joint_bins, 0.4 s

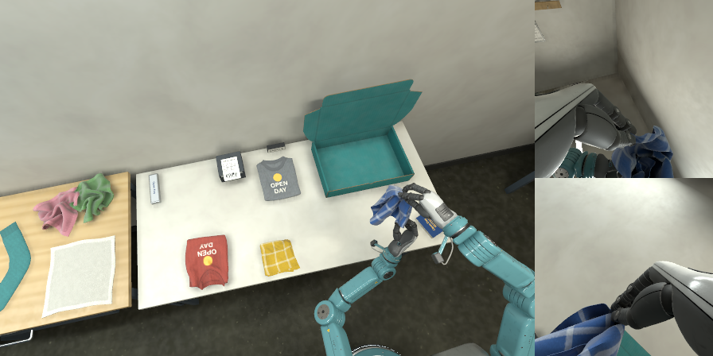R joints 156 14 -83 60 75 -49 39, 696 -1 496, 70 32 -64, 58 27 76, 0, tips 14 39 125, 22 49 125, 4 50 126. L joints 81 3 -55 89 -95 -32 15, 671 -52 302, 57 23 79, -3 97 -26, 0, tips 12 -39 125, 21 -47 125, 4 -50 125. Torso joints 73. Base. Camera 430 408 1344, 43 -3 -90, -18 -98 -5

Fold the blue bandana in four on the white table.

119 133 131 122 133 137 114 0 128 128 128 128 128 128 128 128 128 123 129 142 161 220 133 70 0 128 128 128 128 128 128 128 128 128 128 128 128 128
